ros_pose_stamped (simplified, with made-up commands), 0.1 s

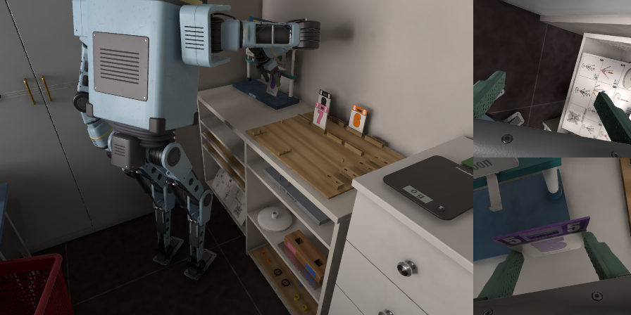R 485 -299 917, 36 -22 -91, -51 -86 0, 74. L 132 298 441, 55 -22 -80, 66 -48 58, 110. Base. Camera -882 -819 1435, 74 39 -55, 45 -89 -3
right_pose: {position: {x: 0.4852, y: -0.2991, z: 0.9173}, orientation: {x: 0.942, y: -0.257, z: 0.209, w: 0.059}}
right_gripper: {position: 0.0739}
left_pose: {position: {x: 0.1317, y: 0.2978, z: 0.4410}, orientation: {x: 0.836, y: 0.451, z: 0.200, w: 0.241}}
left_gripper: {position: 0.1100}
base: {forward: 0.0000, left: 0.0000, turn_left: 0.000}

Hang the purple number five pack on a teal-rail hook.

right_pose: {position: {x: 0.5132, y: -0.2540, z: 0.9226}, orientation: {x: 0.944, y: -0.253, z: 0.206, w: 0.056}}
right_gripper: {position: 0.0643}
left_pose: {position: {x: 0.1316, y: 0.2978, z: 0.4410}, orientation: {x: 0.836, y: 0.451, z: 0.200, w: 0.241}}
base: {forward: 0.0000, left: -0.0001, turn_left: 0.000}
